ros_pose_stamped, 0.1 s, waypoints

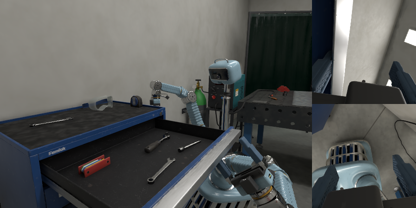R 425 -202 839, 0 0 -100, 0 -100 0, 94. L 336 681 944, 48 -49 73, -51 52 68, 94. Camera 624 1164 1190, -14 -97 -19, -99 15 -2
right_pose: {position: {x: 0.4245, y: -0.2023, z: 0.8391}, orientation: {x: 1.000, y: 0.000, z: -0.001, w: 0.000}}
right_gripper: {position: 0.0940}
left_pose: {position: {x: 0.3363, y: 0.6810, z: 0.9442}, orientation: {x: 0.341, y: 0.139, z: 0.354, w: 0.860}}
left_gripper: {position: 0.0940}

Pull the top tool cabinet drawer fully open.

right_pose: {position: {x: 0.4242, y: -0.2017, z: 0.8395}, orientation: {x: 1.000, y: 0.000, z: -0.001, w: 0.000}}
left_pose: {position: {x: 0.3332, y: 0.6846, z: 0.9453}, orientation: {x: 0.339, y: 0.137, z: 0.354, w: 0.860}}
